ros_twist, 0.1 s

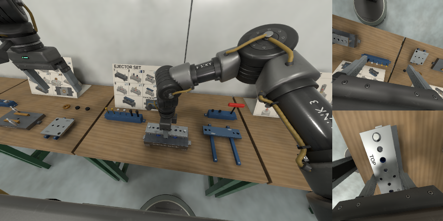R 449 32 107, 0 0 -100, 100 -5 0, 58. L 420 395 361, 0 0 -100, 0 100 0, 110. Base. Camera 132 7 578, 69 6 -72, 9 -100 0

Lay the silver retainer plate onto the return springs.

right_twist: {linear: {x: 0.000, y: 0.004, z: -0.021}, angular: {x: 0.00, y: 0.00, z: 0.00}}
right_gripper: {position: 0.050}
left_twist: {linear: {x: 0.000, y: 0.000, z: 0.000}, angular: {x: 0.00, y: 0.00, z: 0.00}}
left_gripper: {position: 0.110}
cmd_vel: {linear: {x: 0.000, y: 0.000}, angular: {z: 0.00}}
